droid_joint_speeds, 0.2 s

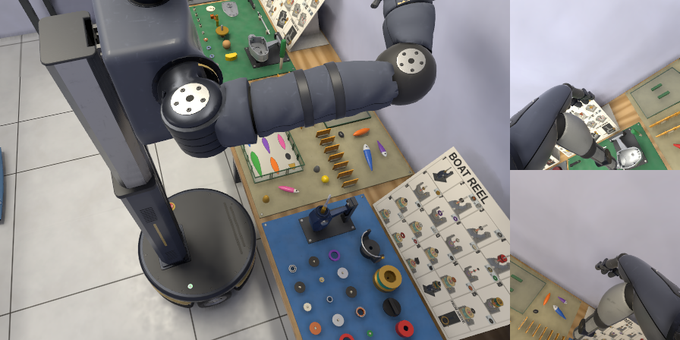R joints 101 16 -73 86 -115 97 -116, 592 -12 1304, 0 0 -100, 100 0 0, 96, tips 15 -12 123, 21 106 124, 4 106 125, -13 107 122, -28 104 102. L joints 40 58 0 118 62 -107 24, 476 383 1234, 0 0 -100, -100 0 0, 96, tips 15 12 123, 21 -106 124, 4 -106 125, -13 -107 122, -28 -104 102. Torso joints 816. Base. Camera 18 -606 1764, 20 49 -85, 94 -34 3

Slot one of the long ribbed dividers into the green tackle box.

[0.00, 0.00, 0.00, 0.01, 0.00, 0.01, 0.01, 0.00, 0.000, 0.000, 0.000, 0.000, 0.000, 0.000, 0.000, 0.000, 0.000, 0.000, 0.000, 0.000, 0.000, 0.000, 0.000, -0.01, 0.00, 0.01, 0.01, 0.01, 0.00, 0.00, 0.00, 0.000, 0.000, 0.000, 0.000, 0.000, 0.000, 0.000, 0.000, 0.000, 0.000, 0.000, 0.000, 0.000, 0.000, 0.000, 0.000, 0.000, 0.000, -0.56]
